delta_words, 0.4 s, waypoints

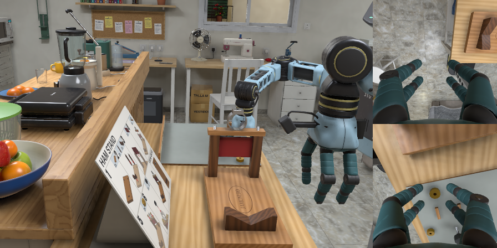R 220 502 1224, 0 100 0, -98 0 18, 41, tips 18 -29 131, 19 28 131, -19 29 131, -19 -29 131. L 248 292 549, 0 100 0, -2 0 100, 46, tips 19 31 131, 19 -31 131, -19 -31 131, -19 31 131. Base. Camera 573, 1 32 95, 100 -3 0

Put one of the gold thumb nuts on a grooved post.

R right 1 down 44 away 2 tipaway 0 open 1t500500500i500500500m500500500r500500500 L close 1t500500500i500500500m500500500
